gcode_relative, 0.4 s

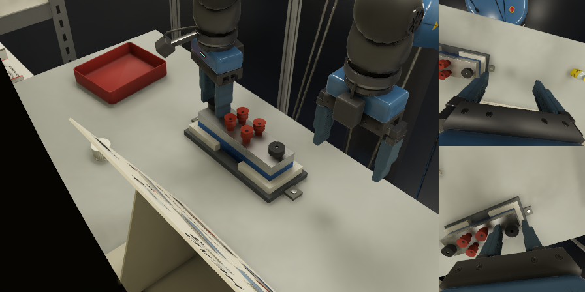R 441 -66 77, 0 -1 -100, -23 -97 1, 42. L 424 207 130, 0 0 -100, 0 100 0, 94. Base. Camera 920 455 608, -51 -54 -67, -73 68 1

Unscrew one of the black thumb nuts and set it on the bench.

T1 G91 G1 X0.0 Y0.0 Z0.0 A0.0 B-0.2 C-23.5 S42.1
